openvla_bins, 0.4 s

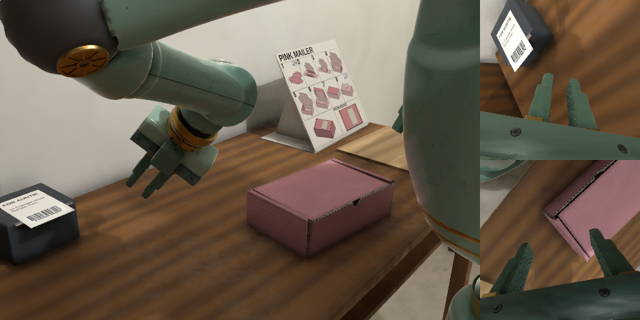R 315 -50 903, -42 86 29, -86 -28 -42, 70. L -149 36 764, -60 59 53, 77 60 20, 18. Base. Camera 463, 0 -92 -38

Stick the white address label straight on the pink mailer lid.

128 128 128 128 128 128 162 100 139 124 139 131 179 52 128 128 128
